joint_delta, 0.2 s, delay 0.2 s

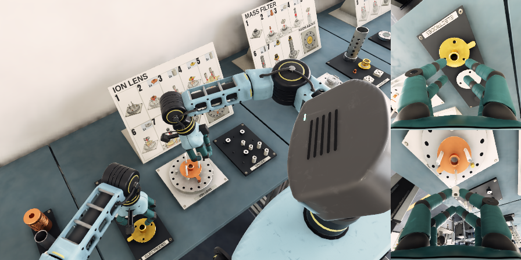R joints 95 8 -100 76 -79 102 -77, 442 -36 138, -20 -29 -94, 82 -58 0, 8, tips 19 -12 131, 19 12 130, -19 6 128, -19 -6 128. L joints 74 62 -86 120 -101 85 119, 407 227 74, 0 0 -100, 48 88 0, 32, tips 18 24 131, 19 -24 131, -19 -24 131, -19 23 131. Torso joints 729. Base. Camera 11 264 892, 54 -34 -77, -57 -82 -4

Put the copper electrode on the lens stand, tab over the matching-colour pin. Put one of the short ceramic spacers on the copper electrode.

R494497502498494495502492t500509497i500486493m500493496r500507496 L493502495498491493498499t500501500i500499500m500500500r500500500 B500500500
